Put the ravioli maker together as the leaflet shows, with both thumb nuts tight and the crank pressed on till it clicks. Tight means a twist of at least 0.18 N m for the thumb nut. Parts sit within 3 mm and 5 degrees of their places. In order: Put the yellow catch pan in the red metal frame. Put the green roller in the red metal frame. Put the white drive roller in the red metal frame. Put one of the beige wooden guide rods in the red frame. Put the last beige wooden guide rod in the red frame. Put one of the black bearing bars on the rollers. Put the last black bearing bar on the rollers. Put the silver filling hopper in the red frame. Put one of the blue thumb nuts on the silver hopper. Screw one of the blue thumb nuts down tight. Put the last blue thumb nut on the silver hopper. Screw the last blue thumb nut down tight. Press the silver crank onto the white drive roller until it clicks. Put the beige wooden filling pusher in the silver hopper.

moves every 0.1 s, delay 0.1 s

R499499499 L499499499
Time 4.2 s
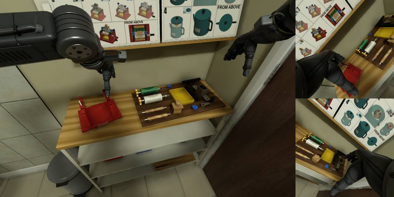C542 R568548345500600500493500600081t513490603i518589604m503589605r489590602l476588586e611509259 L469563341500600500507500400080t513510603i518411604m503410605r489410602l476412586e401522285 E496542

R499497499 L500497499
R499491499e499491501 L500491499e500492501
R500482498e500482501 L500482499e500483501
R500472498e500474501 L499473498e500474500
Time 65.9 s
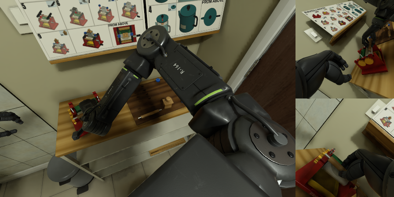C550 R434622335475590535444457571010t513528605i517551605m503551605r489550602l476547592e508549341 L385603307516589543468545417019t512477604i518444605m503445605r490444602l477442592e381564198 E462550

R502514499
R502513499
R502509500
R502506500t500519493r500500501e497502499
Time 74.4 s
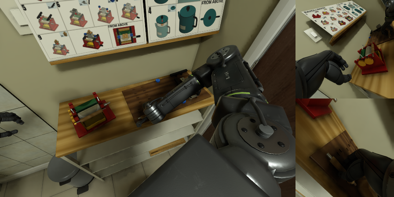C550 R502648350517598513459496591011t513527604i517550605m504550606r490548602l477547592e564564342 L384604307516589542468545417019t512477604i518444605m503445605r490444602l477442592e381564198 E462550

Rm500494497r500498499l500499500
R501498498r501497499
hold
R501496499
R501495499
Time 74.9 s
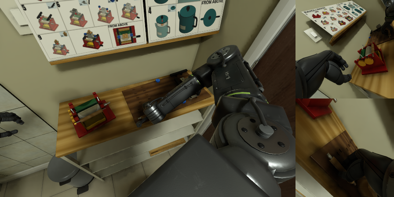C550 R502648350517598513459496591011t513527604i517550605m504550605r490548603l477545592e564564342 L384604307516589542468545417019t512477604i518444605m503445605r490444602l477442592e381564198 E462550

R500487500
R499476500
R492464500499500500500
R479456500498499499500e493480505
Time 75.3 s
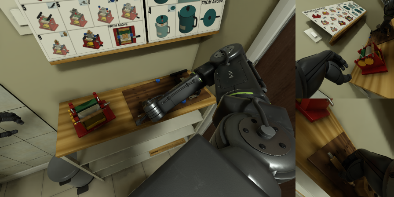C550 R501643350517598513459496591010t513527604i517550605m504550605r490546602l477545592e566562342 L384604307516589542468545417019t512477604i518444605m503445605r490444602l477442592e381564198 E462550

R463453500497497498500e476478510
R449455501496496498500e458475514 Le500500500
R440459501495496497500e443467513
R436463501495496497500e435458510
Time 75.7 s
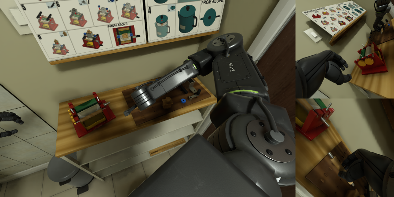C550 R488627351519598509456500590010t513527604i517550605m504550605r490546602l477545592e560555344 L384604307516589542468545417019t512477604i518444605m503445605r490444602l477442592e380564198 E462550

R434467502495495497500e430454503
R433470503495495497500e433461497
R432476504495495498500t502517494m500495498e437476493
R432479504495495498500e441489491
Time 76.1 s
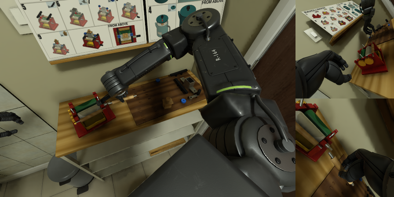C550 R466617351523597504451508587010t513527604i517550605m504550605r490545602l477545592e538541346 L385604307516589542468545417019t512477604i518444605m503445605r490444602l477442592e381564198 E462550

R432483504495495498500e442498489
R432487505495495498500e441504486
R431493506495495498500
R431499508495495498500
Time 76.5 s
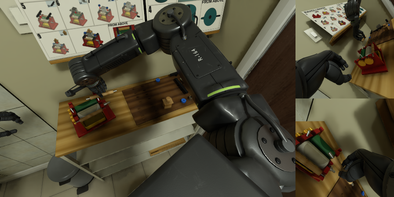C550 R442611353526597499447515583010t513527604i517550605m503550605r490545602l477545592e518538343 L385603307516589542468545417019t512477604i518444605m503445605r490444602l477442592e381564198 E462550

R435507510496495498500
R442517513497496499500
R457523513498497500500
R477527511
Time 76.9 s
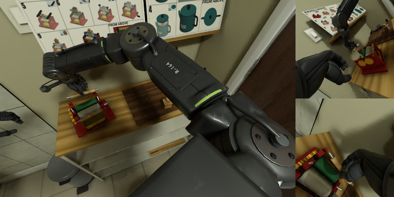C550 R420613356530595495443522579010t513527604i517550605m503550605r490545602l477545592e497545334 L385603307516589542468545417019t512477604i518444605m503445605r490444602l477442592e381563198 E462550

R492523508
R500516505
Rm500496499r500499500
hold
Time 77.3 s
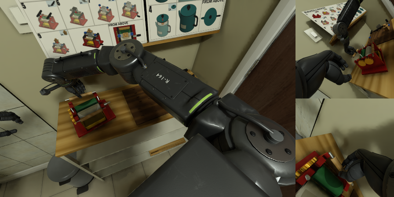C550 R416620358529596495442522579010t513527604i517550605m503550605r490545602l477545592e490553329 L385603307516589543468545417019t512477604i518444605m503445605r490444602l477442592e381563198 E462550

R502501501
hold
hold
hold
hold
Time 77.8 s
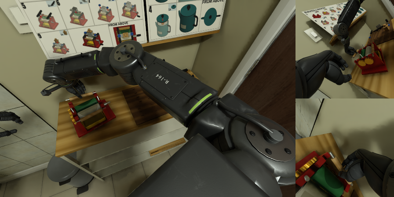C550 R416621359529596495442521579010t513527604i517550605m503550605r490544602l477545592e490554329 L385603307516589543468545417019t512477604i518444605m503445605r490444602l477442592e381563198 E462550

hold
R503499499
R504499500
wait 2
R502499499
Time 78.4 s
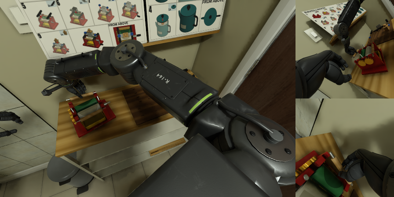C550 R416621359529596495442521579010t513527604i517550605m503550605r490544602l477545592e490554330 L385603307516589543468546417019t512477604i518444605m503445605r490444602l477442592e381563198 E462550

hold
hold
R501500499503498496500
R500501498505496492500
R499502497507495489500
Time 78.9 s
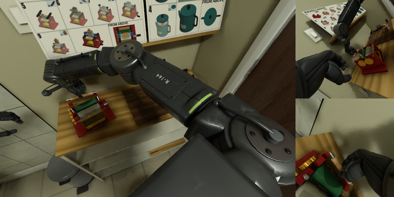C550 R416621359533595498442522578010t513527604i517550605m503550605r490544602l477545592e488554328 L385603307516589542468545417019t512477604i518444605m503445605r490444602l477442592e381563198 E462550

R499502497507495490500e483512484
R500501498505496493500
hold
hold
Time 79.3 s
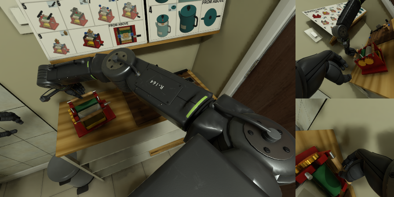C550 R416622359541591505440523577010t513527604i517550605m503550605r490544602l477545592e485557325 L385604307516589543468546417019t512477604i518444605m503445605r490444602l477442592e381564198 E462550

hold
hold
hold
R502505499501500500500
R502512499e497515496
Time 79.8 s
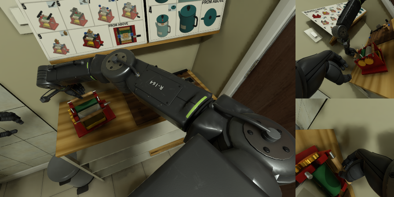C550 R416622359542591506440522577010t513527604i517550605m503550605r490544602l477545592e485557324 L385604307516589543468546417019t512477604i518444605m503445605r490444602l477442592e381564198 E462550

R502515499e497519495
R502514499e497519495
R502510500e498514495
R502506499e498510497
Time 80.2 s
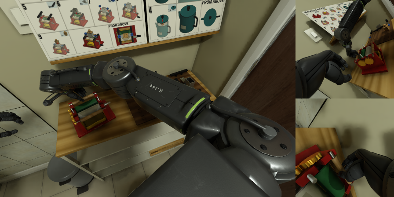C550 R416627358542591506440522577010t513527604i517550605m503550605r490544602l477545592e484562323 L385604307516589543468545417019t512477604i518444605m503445605r490444602l477442592e381564198 E462550

hold
hold
R502500500
hold
hold
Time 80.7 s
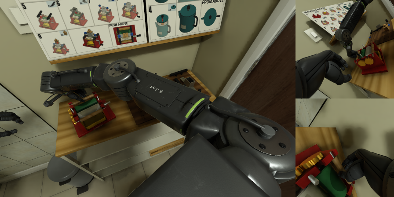C550 R416628359542591507440522577010t513527604i517550605m503550605r490544602l477545592e484564323 L385604307516589543468546417019t512477604i518444605m503445605r490444602l477442592e381564198 E462550

Rt502512496i500492497m500497499
Rt501504499i500497499m500499500
Rt500499500i500501500m500501500r500501500l500501500
Rt500499500i500501500m500502500r500502500l500502500
Rt500499500i500502500m500502500r500503500l500503500
Rt500498500i500503500m500503500r500503500l500503500
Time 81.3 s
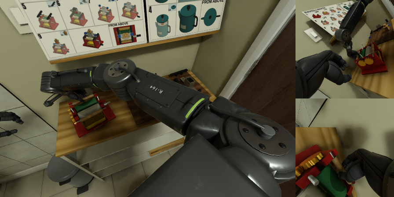C550 R416628359542591507440522577013t513525604i518551605m503551606r490545602l477546592e484564323 L385604307516589543468545417019t512477604i518444605m503445605r490444602l477442592e381564198 E462550

Rt500494500i500506500m500506500r500507500l500506500
Rt500493500r500511500l500510500
Rl500509500
Rt500494501l500507500
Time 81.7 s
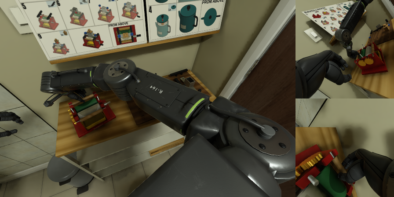C550 R416628359542591507440522577021t512523604i518557605m503556606r490552602l477553592e484564323 L385604307516589543468545417019t512477604i518444605m503445605r490444602l477442592e381564198 E462550

Rt500494501
Rr499501500e499506498
R502498499t501494501
R499490499t501494501
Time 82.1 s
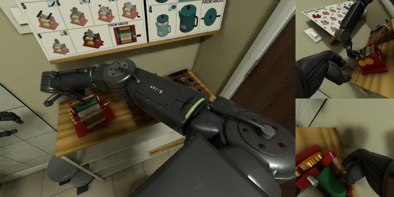C550 R416628359542591507440522577024t512521604i518558606m503558606r490558602l477560592e484564323 L385604307516589543468546417019t512477604i518444605m503445605r490444602l477442592e381564198 E462550

R496480499
R504473502500497500500t500497501
R518472505500493500500t500503500
R538477512500488501500t500505500
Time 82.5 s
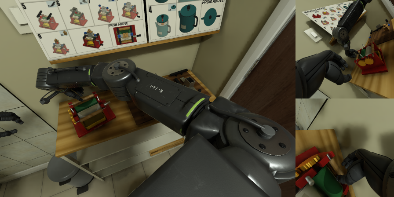C550 R415623359542591507439522576029t513516605i518558606m503558606r489558602l477560592e484563323 L385604307516589543468546417019t512477604i518444605m503445605r490444602l477442592e381564198 E462550

R554483516500485501500
R565489518500482501500
R569494518499481501500
R569498517499481501500e578492528
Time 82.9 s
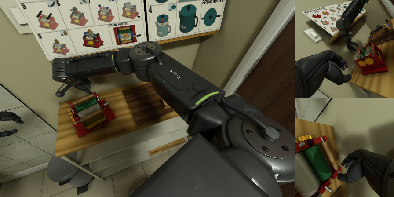C550 R432616364538591516426520564024t513521605i518558606m503558606r489558602l477560592e511557342 L385604307516589542468545417019t512477604i518444605m503445605r490444602l477442592e381564197 E462550

R568501517499481500500
R569503516499482500500
R569504517499482500500
R569505518499482501500
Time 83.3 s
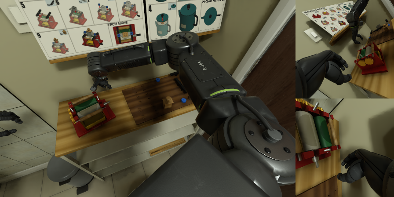C550 R454616371533591524413520546024t513521605i518558606m503558606r489558602l477560592e537554347 L385603307516589543468546417019t512477604i518444605m503445605r490444602l477442592e381563198 E462550

R569506519499481501500e571500493
R569506520499481500500e567499488
R569506520500481500500e563498484
R568507520500482501500
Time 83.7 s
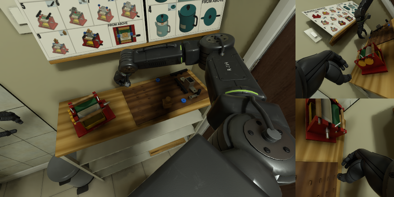C550 R477619378526592530405519525024t513521605i518558606m503558606r489558602l477560592e561556344 L385604307516589543468545417019t512477604i518444605m503445605r490444602l477442592e381564198 E462550

R567507520500482501500
R567507519500482501500
R568508519500482501500
R568509519500482501500
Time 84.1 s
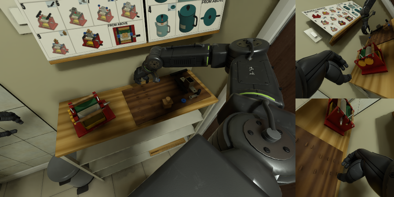C550 R496621384519592534402518506024t513521605i518558606m503558606r489558602l477560592e575556338 L384603307516589542468545417019t512477604i518444605m503445605r490444602l477442592e380564198 E462550

R568509520500482500500
R566510520500482500500
R566511520500482500500
R564511520500482501500
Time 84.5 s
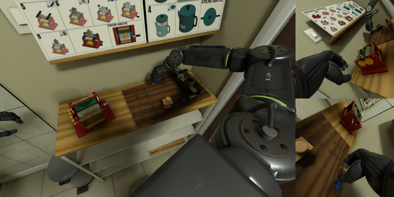C550 R519624391511592537403517486024t513521605i518558606m503558606r489558602l477560592e586557331 L384603307516589542468545417019t512477604i518444605m503445605r490444602l477442592e380564198 E462550

R563512519501482501500
R560512518501482501500
R555513515501484501500
R542515511501488500500
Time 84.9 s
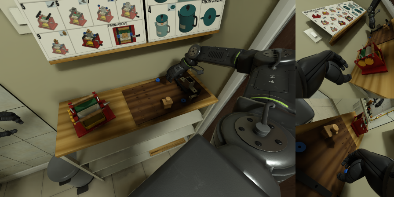C550 R540629398502592538407516466024t513521605i518558606m503558606r489558602l477560592e588558329 L384603307516589542468545417019t512477604i518444605m503445605r490444602l477442592e380564198 E462550

R527516507501492500500
R514512503
R507507501500498499500
hold
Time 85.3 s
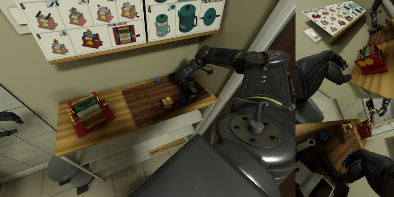C550 R552634402496592538412515455024t513521605i518558606m503558606r489558602l477560592e585561331 L384603307516589542468545417019t512477604i518444605m503445605r490444602l477442592e380564198 E462550

hold
hold
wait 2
R499499499
R498499498
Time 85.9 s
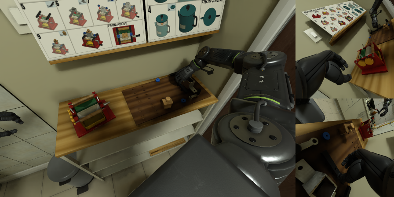C550 R552635402497592538412516455024t513521605i518558606m503558606r489558602l477560592e585561331 L384603307516589542468545417019t512477604i518444605m503445605r490444602l477442592e380564198 E462550

hold
hold
R499499499
hold
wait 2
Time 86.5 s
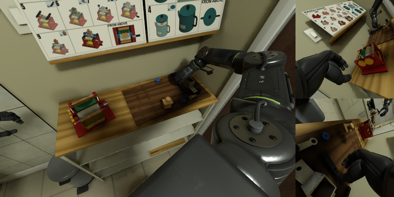C550 R552635402497592538412516455024t513521605i518558606m503558606r489558602l477560592e585561332 L384603307516589542468545417019t512477604i518444605m503445605r490444602l477442592e380564198 E462550

R500507499500501500500t500497500i500503500m500503500r500503500l500503500e495500504
R500514500500503501500
R500518501
R500518501
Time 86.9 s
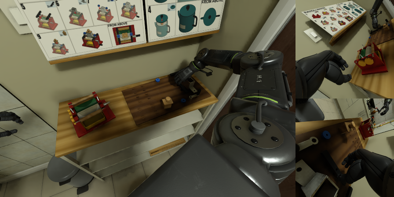C550 R552638402497592538411515456029t513518605i518560606m503560606r489561602l477562592e584561332 L384603307516589542468545417019t512477604i518444605m503445605r490444602l477442592e380564198 E462550

R500515500
R500511499
R501506499
hold
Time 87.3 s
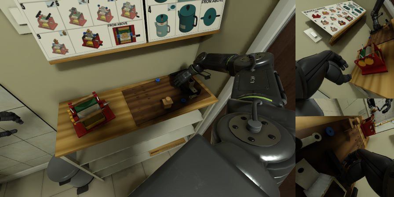C550 R552643403497592538411515457030t513518605i518561606m503561606r489561602l477563592e581564334 L384603307516589542468545417019t512477604i518444605m503445605r490444602l477442592e380564198 E462550

hold
hold
Rt500505500i500496500m501496500r500498500l500498500
Rt500507500i500491500m501491500r500492500l500492500
Ri500491500m500494500r500489500l500489500
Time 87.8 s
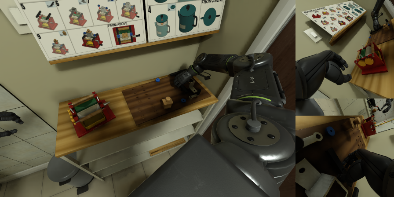C550 R552644403497592538411515457026t513520605i518559606m503558606r489560602l477561592e581564334 L384603307516589542468545417019t512477604i518444605m503445605r490444602l477442592e380564198 E462550

Rt500506500m500494500r500493500l500495500
Rt500505500i500496500m500495500r500495500l500496500
Rt500507498i500495499m500498499r500496500l500496500
Rt502520492i499488495m500495497r500495500l500494500
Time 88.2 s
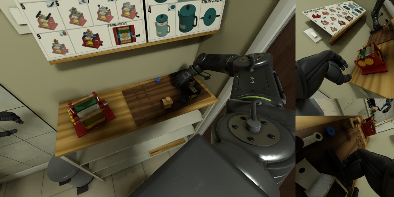C550 R552643403497592538411515457014t513525605i518552606m504551606r489551602l477553592e581564334 L384603307516589542468545417019t512477604i518444605m503445605r490444602l477442592e380564198 E462550

Rt503529486i499483493m500493496
Rt503523490i499485494m500493497
Rt502522491i499483494m500492497r501496499l500498500
R500498498
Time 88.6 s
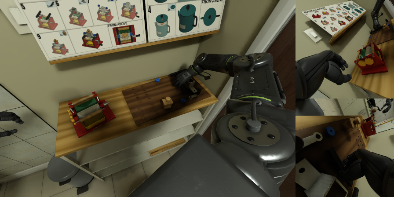C550 R552643403497592538411515457010t513529604i518552606m503551605r489547602l477548592e581564334 L384603307516589542468545417019t512477604i518444605m503445605r490444602l477442592e380564198 E462550

R499489498t502521492m501492497
R496480497t502519493i500486495m501494497
R484475493500499500500t501516495i500488496m501495498r500498499
R470476487500498500500t500514495i500489496m500496498
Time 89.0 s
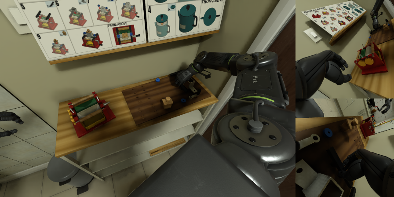C550 R551640402497592538411515457011t514528604i518551606m503550605r490546602l476546592e582563333 L384603307516589542468545417019t512477604i518444605m503445605r490444602l477442592e380564198 E462550

R456478481500497500500t500512496i500490497r500499500
R446480476500497500500t500511497i500491497m500497499
R440480474500496500500i499491497
R437481473500496500500r500498499
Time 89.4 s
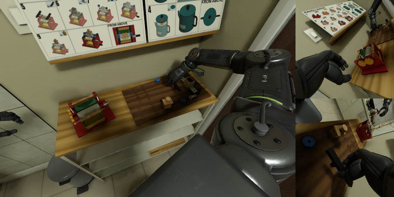C550 R534632395497592538413516454012t513526605i518551606m503551605r489546602l476546592e586559331 L384603307516589542468545417019t512477604i518444605m503445605r490444602l477442592e380564198 E462550

R437482472500496501500t500512496e491494508
R437482473500496501500t500511497
R438482473500496501500r500499500
R438483474500496500500
